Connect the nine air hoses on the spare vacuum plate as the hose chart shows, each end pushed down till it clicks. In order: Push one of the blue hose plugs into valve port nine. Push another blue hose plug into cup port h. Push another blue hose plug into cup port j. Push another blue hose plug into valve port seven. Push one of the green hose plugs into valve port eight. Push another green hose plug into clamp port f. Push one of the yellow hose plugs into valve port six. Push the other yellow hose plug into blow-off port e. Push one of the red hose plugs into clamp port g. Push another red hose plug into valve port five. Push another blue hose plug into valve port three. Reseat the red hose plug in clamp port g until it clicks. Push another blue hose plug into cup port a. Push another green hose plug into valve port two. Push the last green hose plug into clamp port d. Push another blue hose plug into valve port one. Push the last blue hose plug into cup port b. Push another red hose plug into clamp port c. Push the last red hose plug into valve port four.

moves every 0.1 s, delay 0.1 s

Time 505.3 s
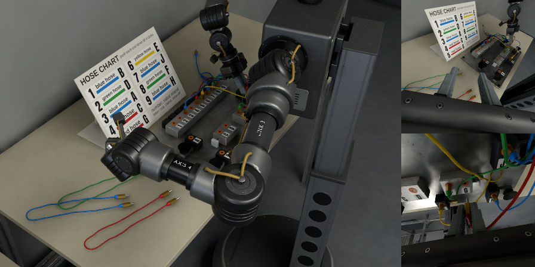C542 R545779619544587477547500588013e525698691 L460728497501550587600500499040e522692418

R506521498
R505520498
R504513499
hold
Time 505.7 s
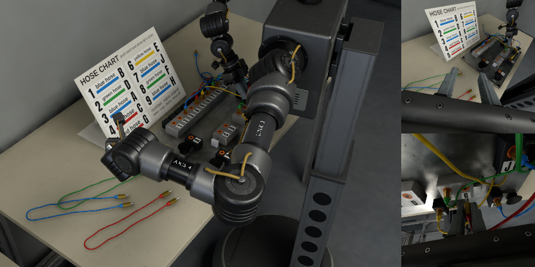C542 R547786618544587477547500588013e526704690 L460728497501550587600500499040e522692418

R500501500
hold
hold
R500502501
R500504501
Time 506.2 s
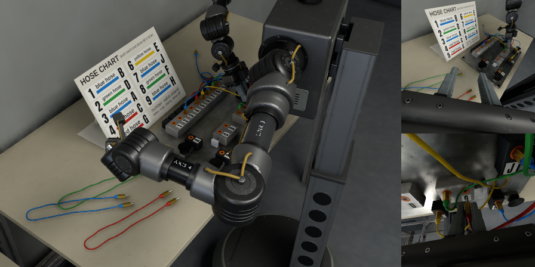C542 R547788618544587477547500588013e526705690 L460728497501550587600500499040e522692418

R500507500
R500508500
R499507501
R496505502
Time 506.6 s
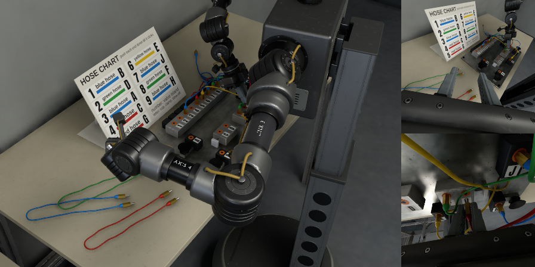C542 R547790618544587477547500588013e526707690 L460728497501550587600500499040e522692418

R495502502
R495501502
hold
hold
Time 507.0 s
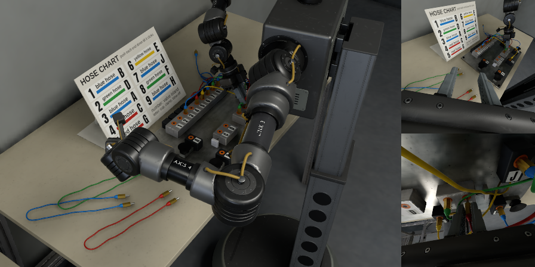C542 R546791619544587477547500588013e526707690 L460728497501550587600500499040e522692418

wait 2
R500501501
R500504501
R500505500
R500505500
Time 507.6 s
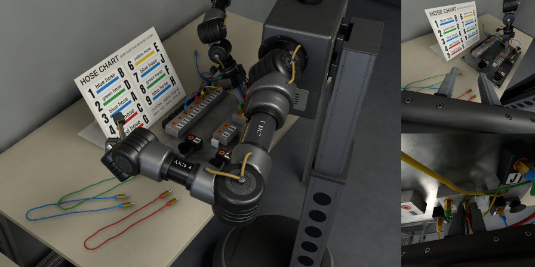C542 R545792619544587477547500588013e526708690 L460728497501550587600500499040e522692418

R500506500
R500507500
R500507500
R500508500
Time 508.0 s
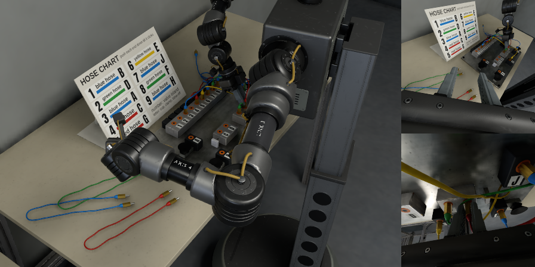C542 R545793619544586477547500588013e527709689 L460728497501550587600500499040e522692418

R500509500
R500510500
R501511500
R501510500
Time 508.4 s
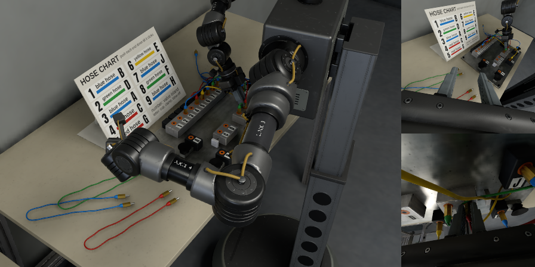C542 R545795619545586476547500588012e527710689 L460728497501550587600500499040e522692418

hold
R501509500
hold
hold
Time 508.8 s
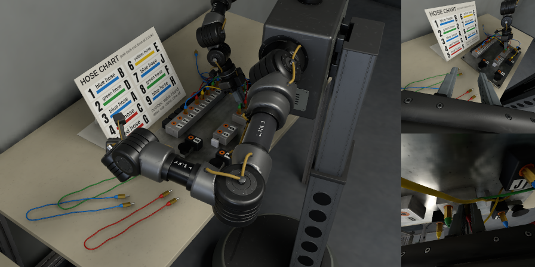C542 R545795619545586476547500588012e527710689 L460728497501550587600500499040e522692418

R501506500
R501503500
R501501500
R501498500
hold
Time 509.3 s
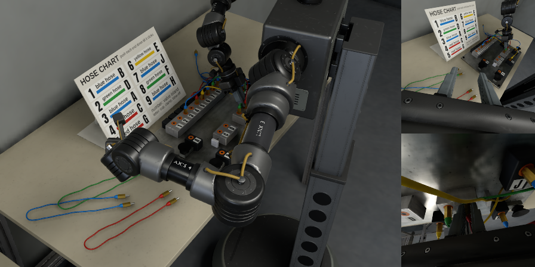C542 R545795619544586476547500588012e527710689 L460728497501550587600500499040e522693418

hold
R500500500500500500500
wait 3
R501500500500500500510
hold
hold
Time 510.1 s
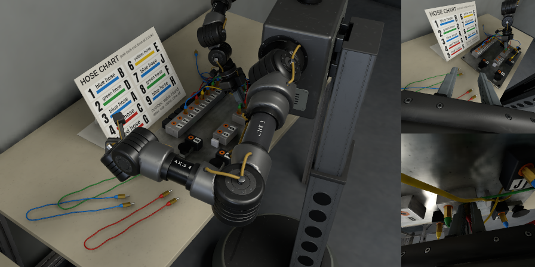C542 R545795619543587477547500588012e527710689 L460728497501550587600500499040e522692418

hold
hold
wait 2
R500500500
hold
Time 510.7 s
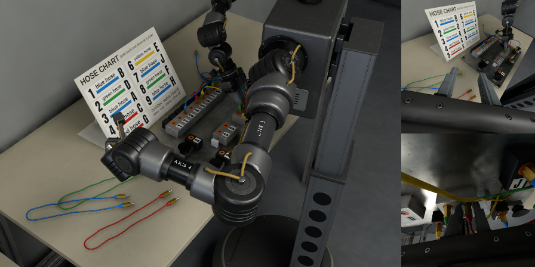C542 R545795619544587476547500588022e527710689 L460728497501550587600500499040e522692418

R497496501
R495489503
R492479505
R490470506
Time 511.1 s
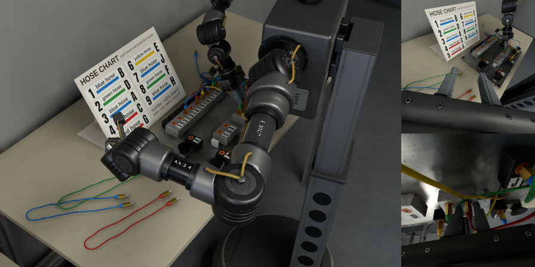C542 R544792619544587477547500588022e527708690 L460728497501550587600500499040e522692418

R489461506
R491455504500500499500
R495455503
R499458501
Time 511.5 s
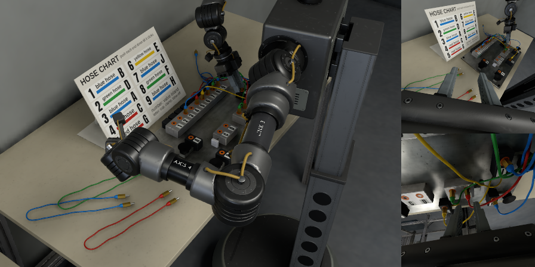C542 R540777621544587477547500588022e526697693 L460728497501550587600500499040e522692418

R500467500
R501477500e500481502
R501488500e498487500
Re499495500
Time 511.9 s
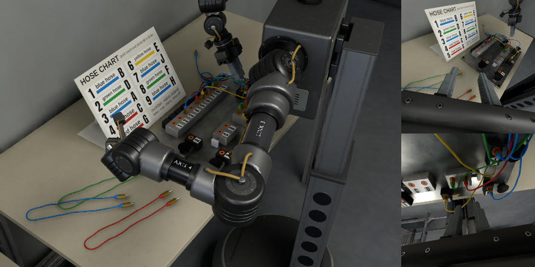C542 R540765622544587477547500588022e526687694 L460728497501550587600500499040e522693418

hold
hold
hold
R496500509501502503518
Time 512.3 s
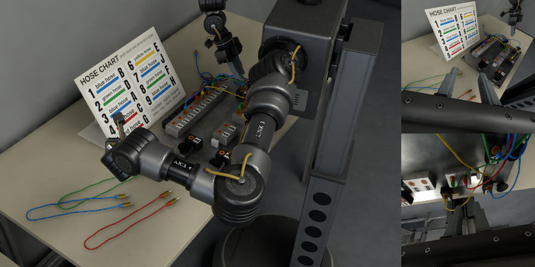C542 R540764622544587477547500588022e526686694 L460728497501550587600500499040e522693418

R491501519503506506500
R483502535507511512500
R476502549511516516500e531480529
R471502561514519518500e534470526
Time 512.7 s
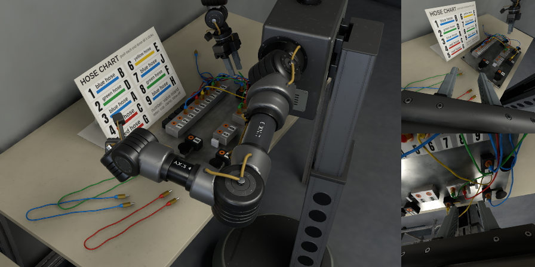C542 R535765631532592478556500583040e531684699 L460728497501550587600500499040e522693418

R469501566516521519500e534472523
R468501568519521518500e527475517
R469500570520521517500e521480510
R469500572522521516500e514484507
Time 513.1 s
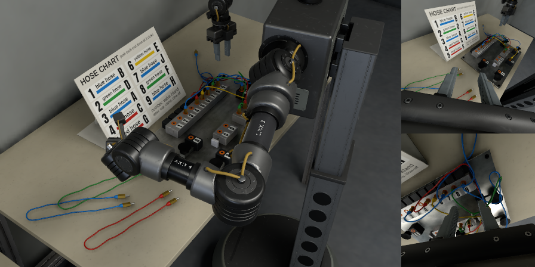C542 R523765657505600495577500564040e544674709 L460728497501550587600500499040e522692418

R470501572522521514500e504484500
R471505570523521512500e492490494
R473511568523520510500e484502490
R475521564523519508500e479516489
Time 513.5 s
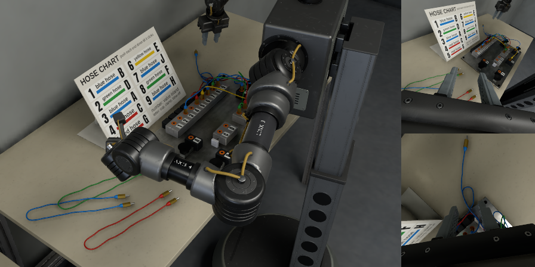C542 R513766681490597521590500543040e547668710 L460728497501550587600500499040e522692418

R477530562523519507500e473527485
R479537558522517505500e468534480
R481540554520516504500
R484543544517513503500
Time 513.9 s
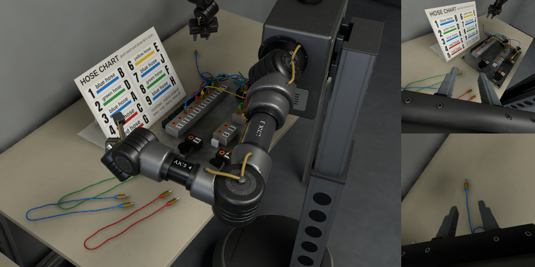C542 R504776706491586551598499518040e538677705 L460728497501550587600500499040e522692418

R489543532513510502500e481546481
R494536517508505501500e489538486
R497527507
R499515501
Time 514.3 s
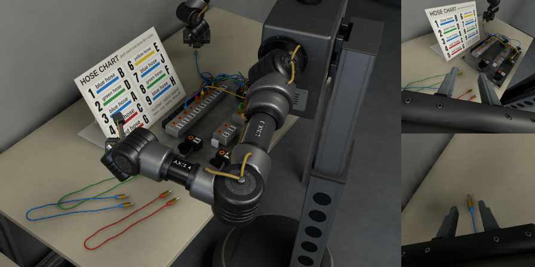C542 R499792720498575566600500503040e530693698 L460728497501550587600500499040e522693418

hold
R500501499500500500500
hold
hold
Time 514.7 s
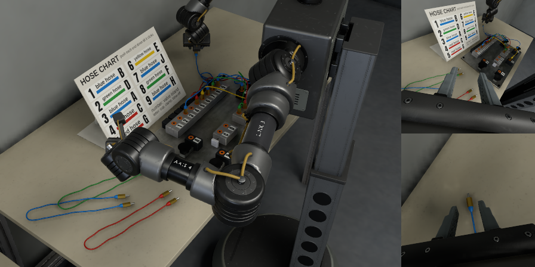C542 R499796720498574567600500503040e530696697 L460728497501550587600500499040e522693418

R500503502500500500488
R500507505
R500512509e505511502
R501516512e509517504
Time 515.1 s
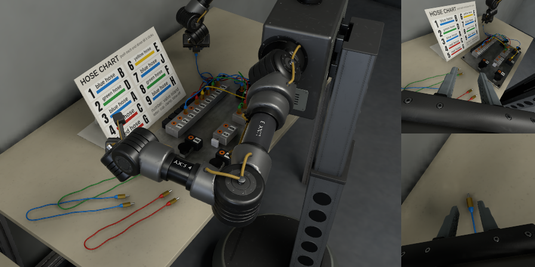C542 R499798721498574567600500503030e530697697 L460728497501550587600500499040e522693418

R501520513e511520505
R501520512e511521504
R500516509e510519503
R500510505e507513502
